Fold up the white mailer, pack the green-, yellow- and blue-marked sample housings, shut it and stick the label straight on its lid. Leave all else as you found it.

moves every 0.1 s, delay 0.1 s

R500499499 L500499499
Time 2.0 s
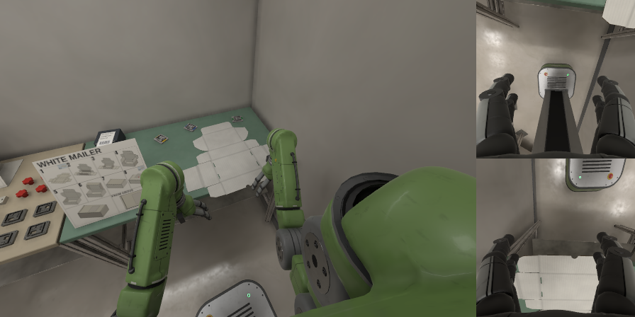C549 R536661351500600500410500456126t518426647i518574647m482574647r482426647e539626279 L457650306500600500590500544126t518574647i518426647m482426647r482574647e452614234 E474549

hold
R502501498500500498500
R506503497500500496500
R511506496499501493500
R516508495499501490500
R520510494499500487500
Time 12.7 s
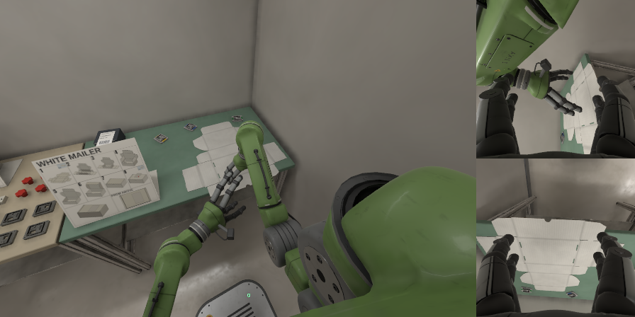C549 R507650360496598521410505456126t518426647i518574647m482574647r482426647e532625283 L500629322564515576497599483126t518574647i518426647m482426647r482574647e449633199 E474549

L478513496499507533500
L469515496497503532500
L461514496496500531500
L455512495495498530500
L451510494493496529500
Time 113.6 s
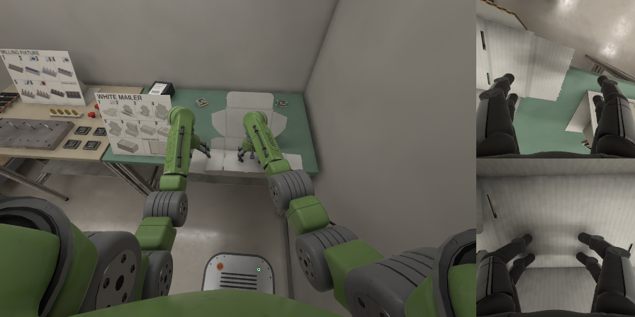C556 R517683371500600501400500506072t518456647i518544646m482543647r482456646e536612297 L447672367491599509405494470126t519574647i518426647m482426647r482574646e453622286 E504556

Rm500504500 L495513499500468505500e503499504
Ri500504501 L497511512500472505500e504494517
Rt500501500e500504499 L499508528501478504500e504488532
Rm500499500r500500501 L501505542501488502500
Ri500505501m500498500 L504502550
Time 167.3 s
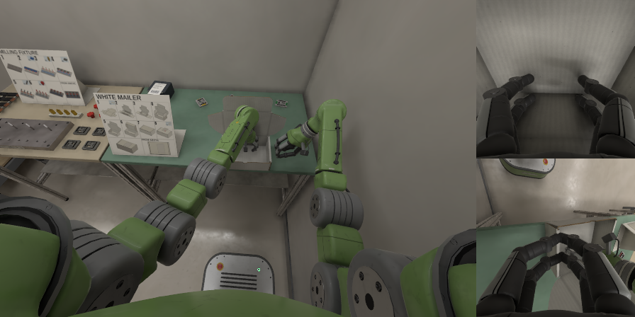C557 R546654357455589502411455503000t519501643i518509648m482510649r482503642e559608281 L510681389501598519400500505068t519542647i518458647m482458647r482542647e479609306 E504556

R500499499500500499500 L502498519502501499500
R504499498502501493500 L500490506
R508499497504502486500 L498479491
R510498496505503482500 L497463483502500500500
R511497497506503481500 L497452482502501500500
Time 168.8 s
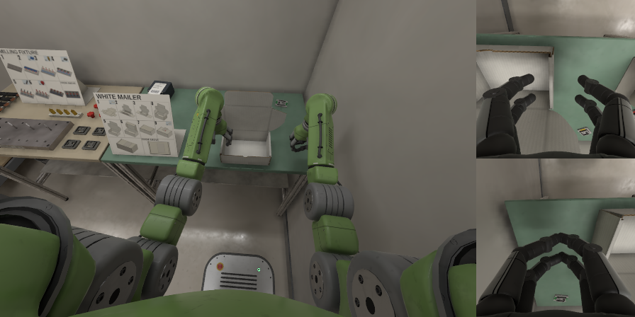C557 R570659371501599511400500506000t519501643i518509648m482510649r482503642e559609289 L473656378502599515400501507068t519542647i518458647m482458647r482542647e460612294 E504556

R516514520496500500500 L450513518495500500500
R512519518495500500500 L453517519494500500500
R508522516495500501500 L459526520493500501500
R506522513495500501500 L466531520492500502500
R503515507 L480522512
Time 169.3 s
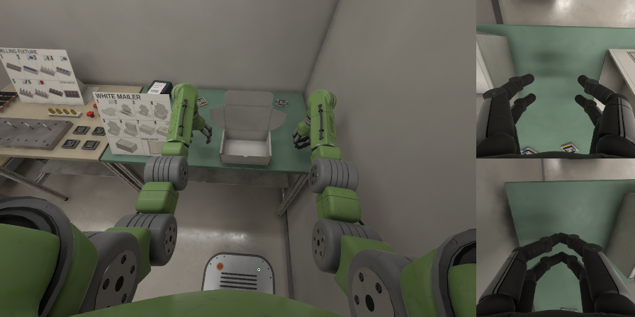C557 R576669380500600501400500506000t519501643i518509648m482510649r482503642e563603303 L451668388501600501400501507068t519542647i518458647m482458647r482542647e451605309 E504556

L493507504499500501500
R500499497
hold
hold
hold
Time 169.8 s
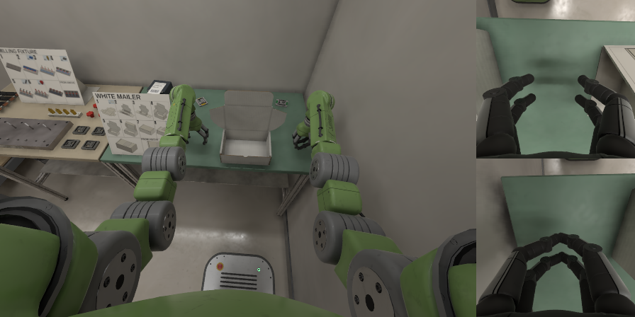C557 R577670381500600501400500506000t519501643i518509648m482510649r482503642e563602304 L449669389500600500400500507068t519542647i518458647m482458647r482542647e450604312 E504556

R499500500
R498500499
hold
hold
L501498497
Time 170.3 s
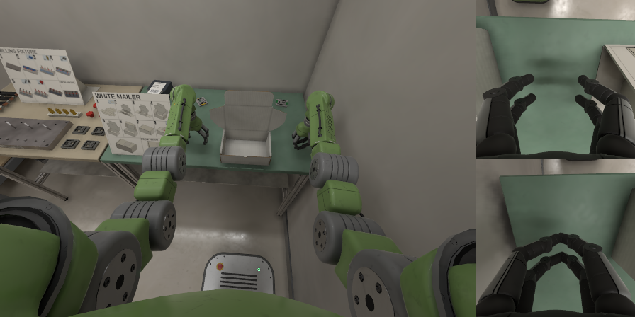C557 R576670381500600500400500506000t519501643i518509648m482510649r482503642e563603304 L449670389500600500400500507068t519542647i518458647m482458647r482542647e451604311 E504556

R500498498
B501500500
B505500500
B512501500
B519502500
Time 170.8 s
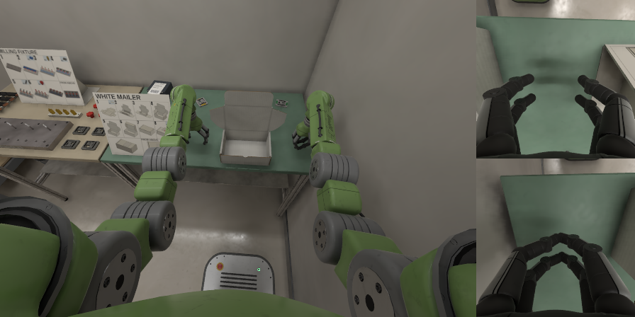C557 R576670381500600501400500506000t519501643i518509648m482510649r482503642e563602305 L449669389500600500400500507068t519542647i518458647m482458647r482542647e451604313 E504556

B525502500
B530502500
B535503500
L500499499 B539504500
B543504500
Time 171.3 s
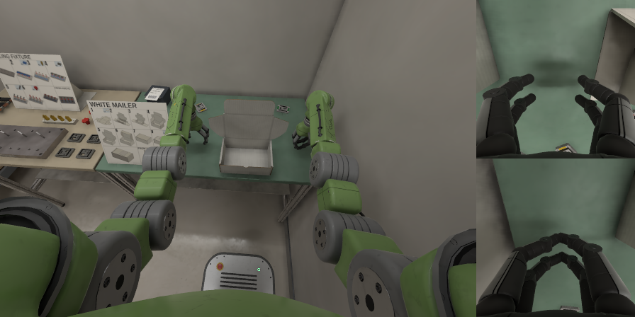C557 R576670381500600500400500506000t519501643i518509648m482510649r482503642e563602304 L449670389500600500400500507068t519542647i518458647m482458647r482542647e450604311 E504556

B547504499
B550504499
B551504500
B552504500
B552505500
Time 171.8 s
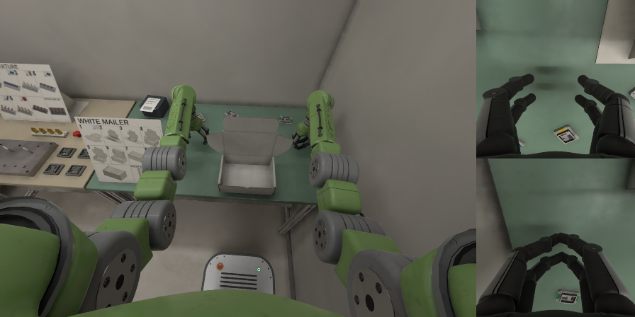C557 R576670381500600500400500506000t519501643i518509648m482510649r482503642e563602304 L449670389500600500400500507068t519542647i518458647m482458647r482542647e451604311 E504556

B552505500
B550504500
B548504500
B545504500
B541504499
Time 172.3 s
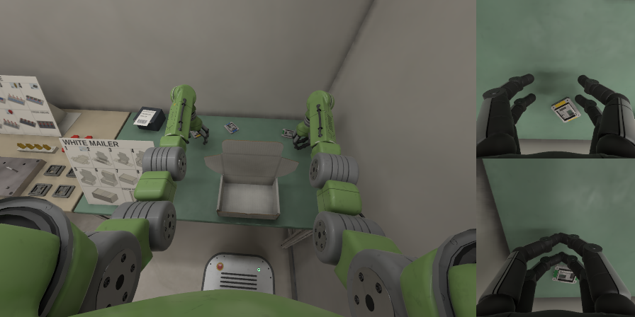C557 R576670380500600500400500506000t519501643i518509648m482510649r482503642e563602303 L449670388500600500400500507068t519542647i518458647m482458647r482542647e451604310 E504556

B537503499
B532502500
B526502500
B520502500
B514502500
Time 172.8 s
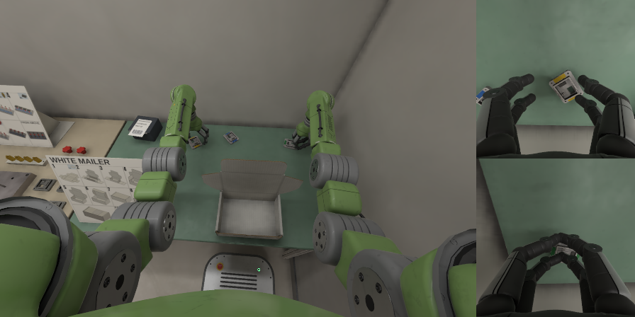C557 R576670380500600500400500506000t519501643i518509648m482510649r482503642e563603302 L449670388500600500400500507068t519542647i518458647m482458647r482542647e450604310 E504556

B508501500
hold
hold
hold
hold
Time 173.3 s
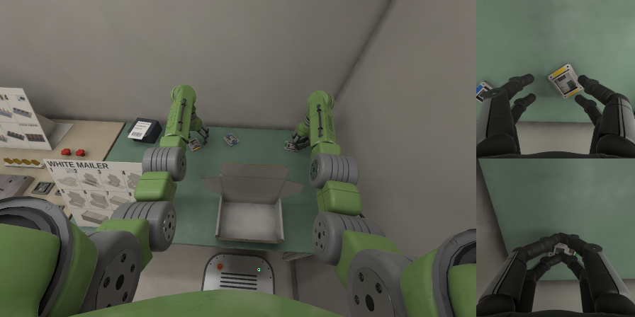C557 R576670381500600501400500506000t519501643i518509648m482510649r482503642e563603304 L449669389500600500400500507068t519542647i518458647m482458647r482542647e451605311 E504556

hold
hold
hold
hold
hold
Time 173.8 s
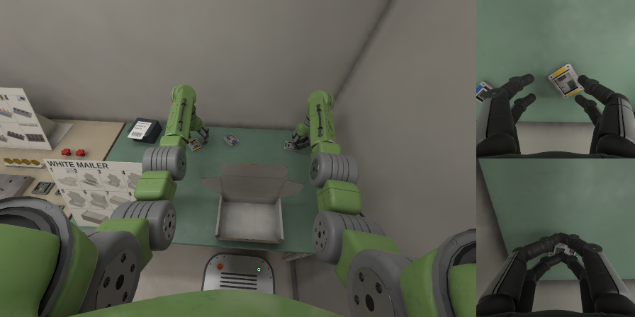C557 R576670381500600500400500506000t519501643i518509648m482510649r482503642e563602304 L449670389500600500400500507068t519542647i518458647m482458647r482542647e451604311 E504556

Lt500501500i500499500m500499500r500501500
Lt500508502i500492502m500492502r500508502
Lt500518503i500480502m500480502r500519502
Lt500526500i500473500m500475500r500525500
Lt500521498i500477498m500477498r500523498
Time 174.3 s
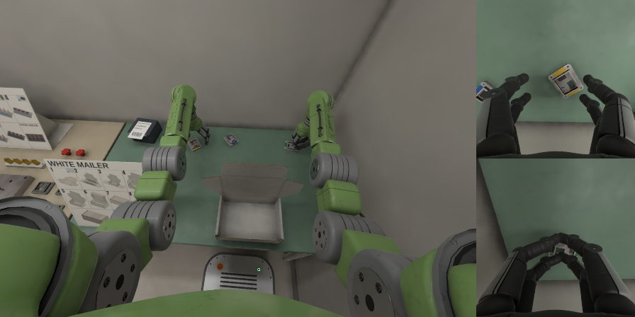C557 R576670381500600500400500506000t519501643i518509648m482510649r482503642e563602304 L449670389500600500400500507105t519561649i518439649m482440649r482560649e451604311 E504556

Lt500513498
Lt500506499
hold
hold
L498503500500492500500t500491500i500505500m500505500r500495500
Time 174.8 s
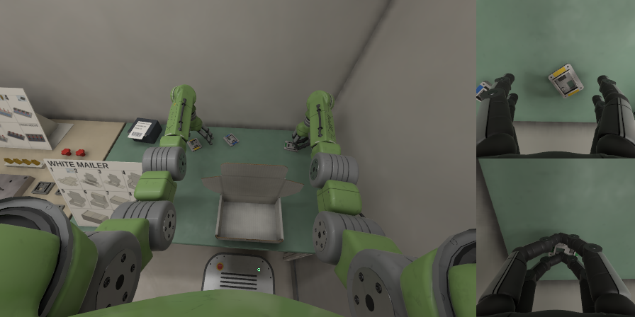C557 R576670381500600500400500506000t519501643i518509648m482510649r482503642e563602304 L449670389500600500400500507126t519575647i518426647m482426647r482574647e451604311 E504556

L495506501500484500500t500487500i500510500m500510500r500490500
L494508501500480500500i500511500m500511500r500489500
L494508501500480500500t500492499i500510499m500510499r500490499
L494508501500480500500t500494499i500510499m500510499r500490499
L493507501501480500500t500495500i500510500m500511500r500489500
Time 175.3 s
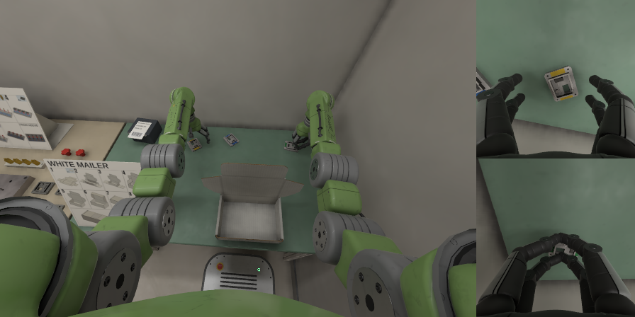C557 R576670381500600500400500506000t519501643i518509648m482510649r482503642e563602304 L446674390500600499403500474100t519558646i518442647m482442647r482558647e449603313 E504556

L493508501501480500500t500495500i500511500m500512500r500488500
L494509501501482501500t500494500i500512499m500512498r500488498
L496510500500487501500t500492500i500511495m500512494r500488494
L498510499500492500500t500492500i500512489m500513487r500487487
L499510498t500492498i500512485m500511486r500489486
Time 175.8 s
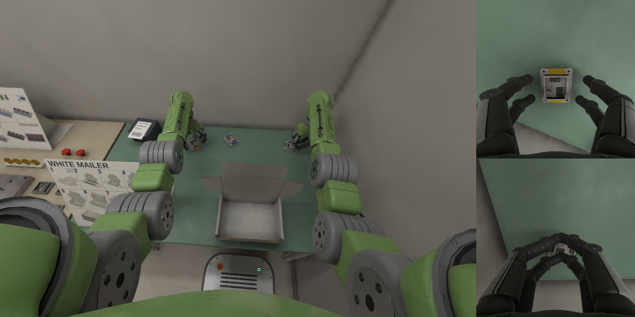C557 R576670381500600500400500506000t519501643i518509648m482510649r482503642e563602304 L444679391500600500414500449071t519548647i518461642m482462640r482538640e448602315 E504556

L500510498t500492494i500504493m500504493r500496493
L500509498t500491491i500503494m500502496r500498496
L500509498t500492490
L500505498t500496494
Lt500497495
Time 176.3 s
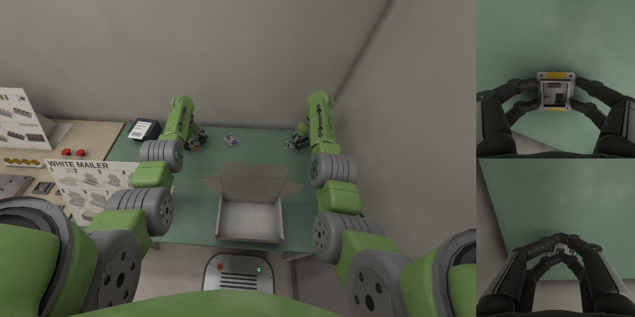C557 R576670381500600500400500506000t519501643i518509648m482510649r482503642e563602304 L443685391500600500414500448050t519535635i518468631m482468631r482531631e448603316 E504556

Lt500497496
Lt500497500i500502500m500502499r500498499
Lt500497502i500506499m500506498r500494498
Lt500499498i500499500m500499500r500501500
L500498497i500498500
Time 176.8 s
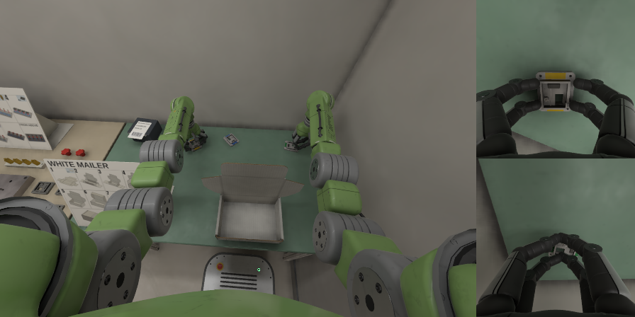C557 R576670381500600500400500506000t519501643i518509648m482510649r482503642e563602304 L444684391500600500414500448046t519532634i518470630m482471630r482528630e448603316 E504556

L500498496t500499496
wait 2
Lt500500501
hold
Lt500496500i500505500m500505500r500495500
L500499499
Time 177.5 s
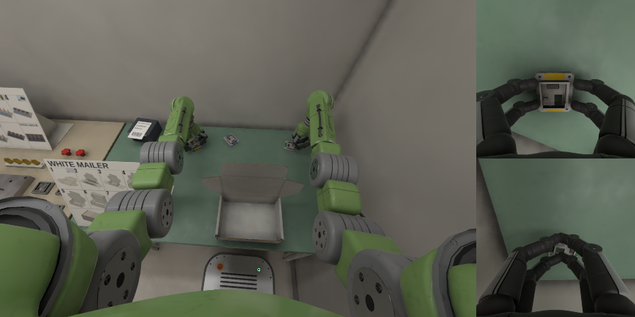C557 R576670381500600500400500506000t519501643i518509648m482510649r482503642e563602304 L444684391500600500414500448047t519531631i518468630m482468631r482532630e448603315 E504556

L500500499t500496500i500505500m500505500r500495500
Lt500495500i500500501m500502500r500498500
L501500498500499500500t500497499i500504498m500504498r500496498
Li500506498m500506498r500494498
L501501499
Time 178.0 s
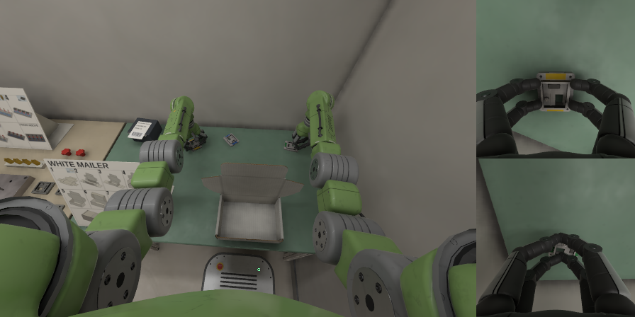C557 R576670381500600500400500506000t519501643i518509648m482510649r482503642e563602304 L444684392500600500415500448039t519527630i518472630m482473630r482527630e448603316 E504556

L500502498m500504499r500496499
hold
L501502498
L501502498500499500500
hold
hold
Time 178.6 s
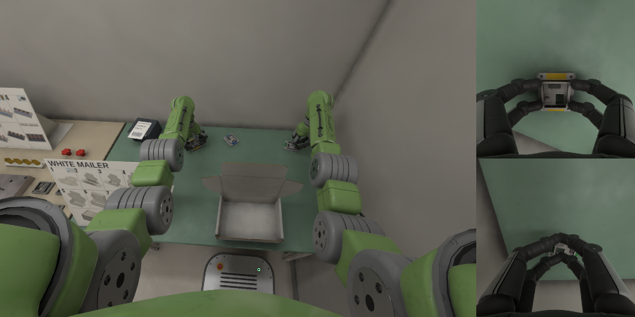C557 R576670381500600500400500506000t519501643i518509648m482510649r482503642e563602304 L444684392500600500415500447039t519528630i518473630m482474630r482528630e448602317 E504556

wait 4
L501498498
L501494498
L501491498500501500500
L502488497500503500500t500496498i500505498m500505498r500494498
L507485494500510500500t500495498i500506498m500506498r500493498
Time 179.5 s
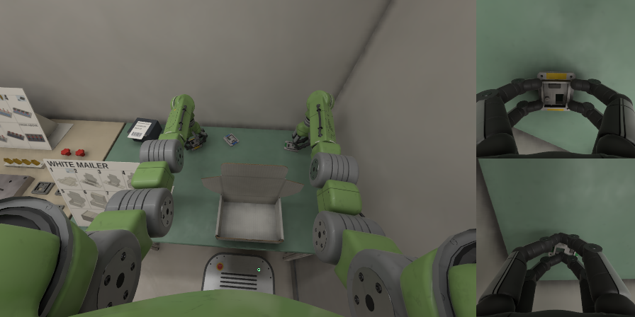C557 R576670380500600500400500506000t519501643i518509648m482510649r482503642e563602303 L445682391500600500414500448038t519528630i518473630m482473630r482527630e449602315 E504556

L512481492500518500500i500507498m500507498r500492498
L516481490500525500500t500494497i500508497r500492497
L519481490500529500500i500509497m500509497r500491497
L520482489500531500500t500493497i500510496m500510496r500490496
L519482491500528500500
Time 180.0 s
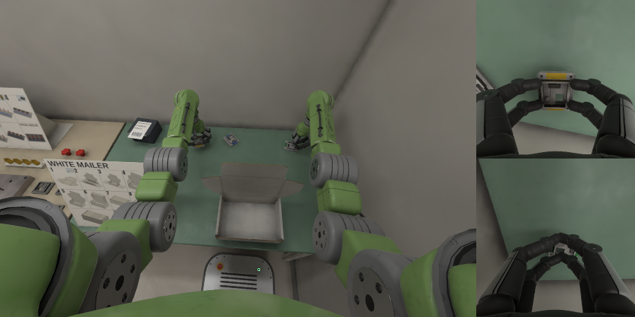C557 R576670381500600500400500506000t519501643i518509648m482510649r482503642e563602304 L453672388500600501400500490038t519527630i518473630m482473630r482527630e453605309 E504556

L512488494499518500500t499492497i500512495m500512495r500488495
hold
L500499498
L499499498500500499500
hold
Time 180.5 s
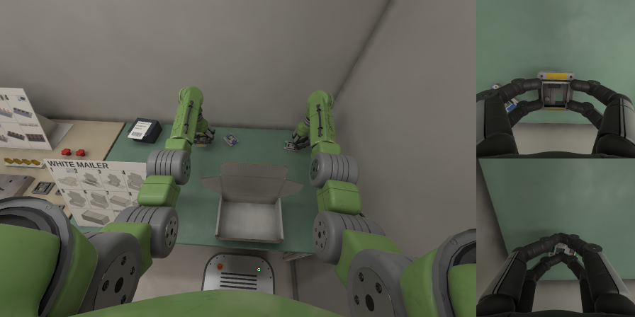C557 R576670381500600500400500506000t519501643i518509648m482510649r482503642e563602304 L456670386500600500400500506038t518527630i518473630m482473630r482527630e454605308 E504556

L500499498500500500500
B499500500
B492500500
B480500500
B465500500
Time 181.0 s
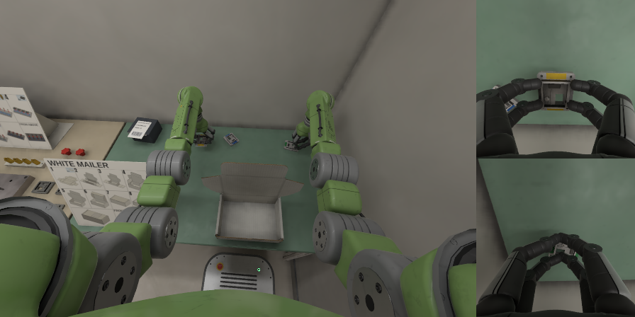C557 R576671379500600500400500506000t519501643i518509648m482510649r482503642e563602301 L456670385500600499400500506038t518527630i518473630m482473630r482527630e454605306 E504556

B452500501
B442500501
B438500500
B439500500
B443500501
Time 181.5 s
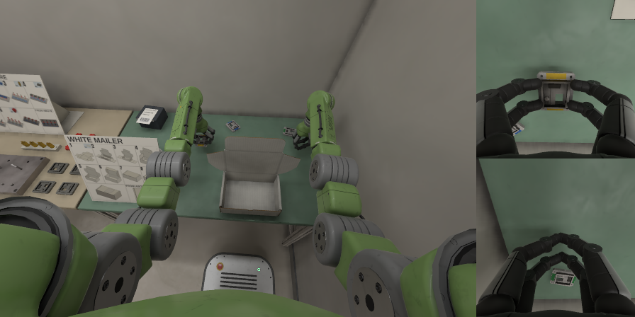C557 R576669381500600501400500506000t519501643i518509648m482510649r482503642e563603305 L456669387500600500400500506038t518527630i518473630m482473630r482527630e454605310 E504556

B452500501
B463500500
B477500500
hold
hold
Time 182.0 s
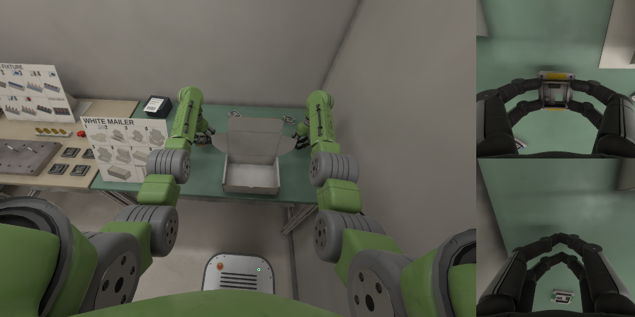C556 R576670382500600501400500506000t519501643i518509648m482510649r482503642e563602307 L456669388500600500400500506038t518527630i518473630m482473630r482527630e454605312 E504556

hold
hold
hold
hold
hold
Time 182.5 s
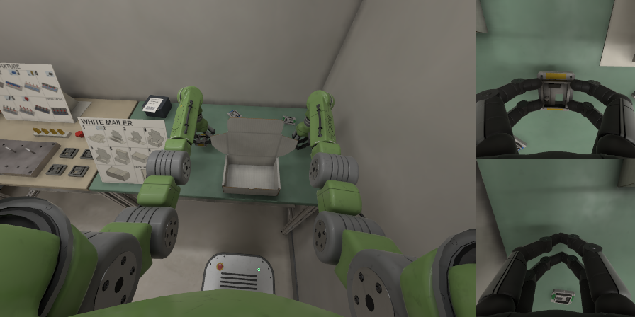C557 R576670380500600500400500506000t519501643i518509648m482510649r482503642e563603303 L456670386500600500400500506038t518527630i518473630m482473630r482527630e454605308 E504556

hold
hold
hold
L498500476
L497500451i499512495m499512495r499489496
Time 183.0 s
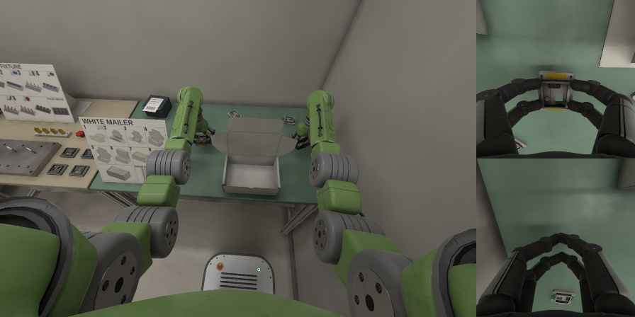C557 R576670380500600500400500506000t519501643i518509648m482510649r482503642e563602303 L456670383500600500400500506038t518527630i518473630m482473630r482527630e454607304 E504556

L496500437500499500500
L496497437
L497492440
L500484444
L508475449
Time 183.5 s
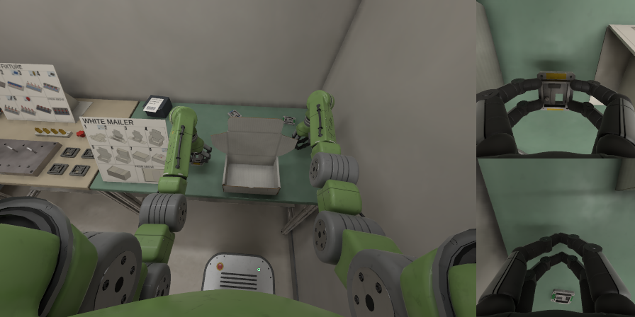C557 R576670381500600500400500506000t519501643i518509648m482510649r482503642e563602305 L455666354500600502400500505038t518527630i518473630m482473630r482527630e453616276 E504556

L518471456499500500500e504494465
L535476469501500500500e507497477
L550484482502500499500e510498490
L558490491502500499500e513498499
L560492495502500499500e514497505
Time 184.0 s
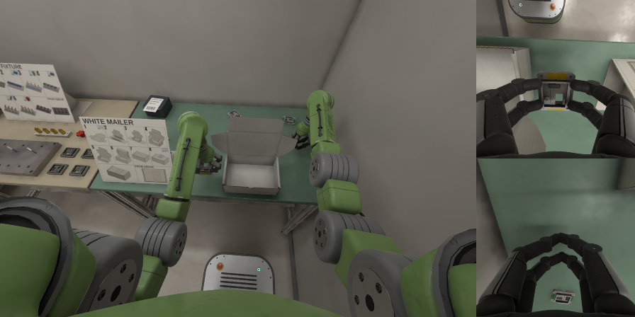C557 R576670381500600500400500506000t519501643i518509648m482510649r482503642e563602305 L474656340500600505400500505038t518527630i518473630m482473630r482527630e457615264 E504556

L559497498e517497510
L559502499t501492496i499512495m499512495r499489496e519496514
L559506500i499512495m499512495r499489496e522497517
Re500499501 L556507500499500499500i499512495m499512495r499489496e524498518
L536504500i499512495m499512495r499488496
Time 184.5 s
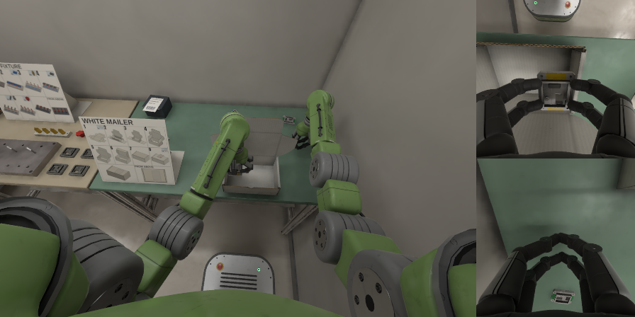C557 R576669381500600500400500506000t519501643i518509648m482510649r482503642e563602304 L504657340500600505400500505038t519527630i518473630m482473630r482527630e467613271 E504556

Li499512495m499512495r499488496
L501499499i499512495m499512495r499488496
Li499512495m499512495r499488495
Li499512495m499512495r499488495
Li499512495m499512495r499488495
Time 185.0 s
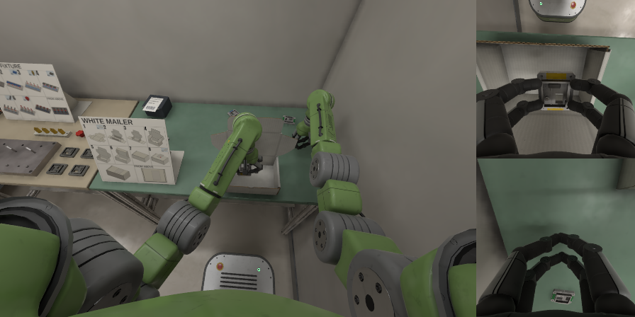C557 R576669381500600500400500506000t519501643i518509648m482510649r482503642e563602304 L508658340501600505400501505038t519527630i518473630m482473630r482527631e469613272 E504556

L499499500i499512495m499512495r499488495
L499499501i499512495m499512495r499488495
Li499512495m499512495r499488495
Li499512495m499512495r499488495
Li499512495m499512495r499488495
Li499512495m499512495r499488495
L499508501499501500500i499512495m499512495r499488495
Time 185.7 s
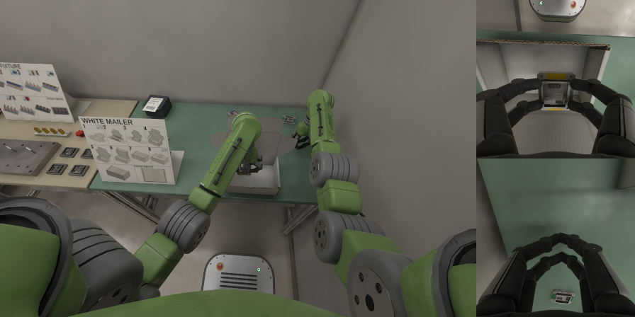C557 R576669381500600500400500506000t519501643i518509648m482510649r482503642e563602304 L507658340501600505400501505038t519527630i518473630m482473630r482527631e468613272 E504556

L500524505497501500500i499512495m499512495r499488495
L501536507496500500500i499512495m499512495r499488495
L500539507497500500500i499512495m499512495r499488495
L499534505i499512495m499512495r499488495
L498527502i499512495m499512495r499488495
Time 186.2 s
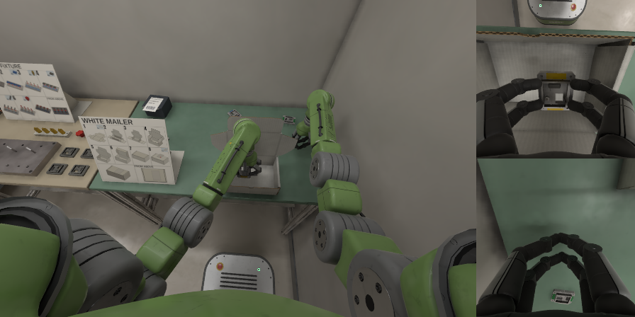C557 R576669381500600500400500506000t519501643i518509648m482510649r482503642e563602304 L507672343500600499400500506038t519527630i518473630m482473630r482527631e470618276 E504556

L498521500501500500500i499512495m499512495r499488495
L499520498
L500516498
hold
L499503499
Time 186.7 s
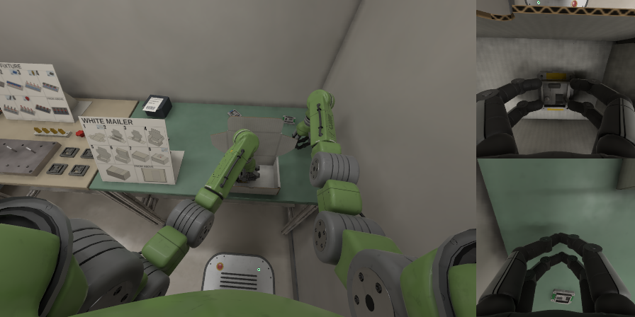C557 R576669381500600501400500506000t519501643i518509648m482510649r482503642e563602305 L507682344500600500400500506038t519527630i518473630m482473630r482527630e470621276 E504556

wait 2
L499502499t500496499i499506498m499506498r499494498
L499501499t500500501i500501500m500501500r500499500
L499499499t500501500i500499500m500499500r500501500
L499496499t500502500i500498500m500498500r500502500
L499485499t500503499i500497500m500497500r500503500
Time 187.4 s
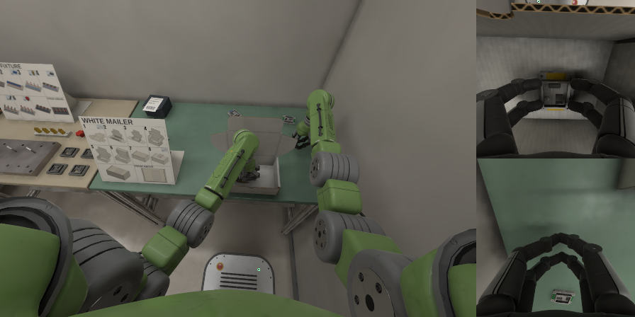C557 R576669381500600500400500506000t519501643i518509648m482510649r482503642e563602304 L507682344500600500400500506040t519528630i518472630m482473630r482528630e469621276 E504556

L499473498t500503500i500497500m500497500r500503500
L498466497
L496464495501500500500m500498500
L489457492503500500500r500501500
L478454489504500500500
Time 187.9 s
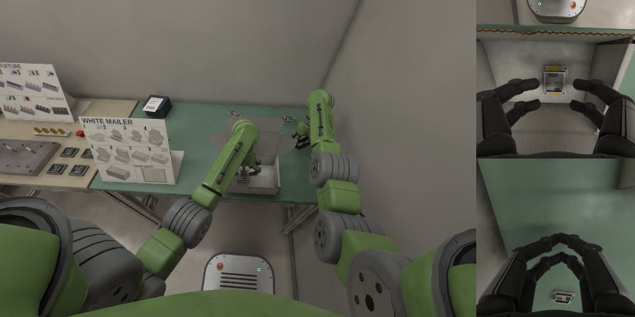C557 R576669381500600500400500506000t519501643i518509648m482510649r482503642e563602304 L505665342501600503400501506046t519531630i518470630m482469630r482530630e468615273 E504556

L460465491503500500500
L445483495502500500500
L437495499
L435500501498500501500
L435506502496500501500
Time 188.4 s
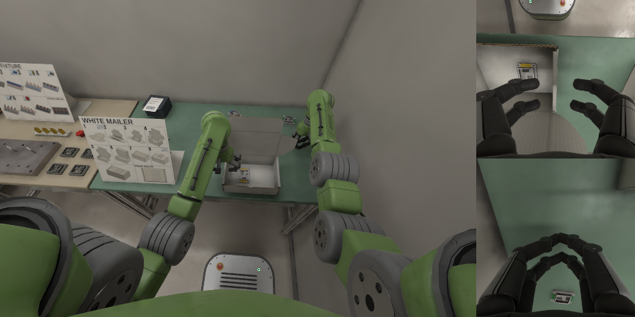C557 R576669381500600500400500506000t519501643i518509648m482510649r482503642e563602305 L479655341502600506400501506046t519531630i518469630m482469630r482531630e458614265 E504556

L436512505496500501500
L444519515496500501500
L457524528497500501500
L474526542
L489525552
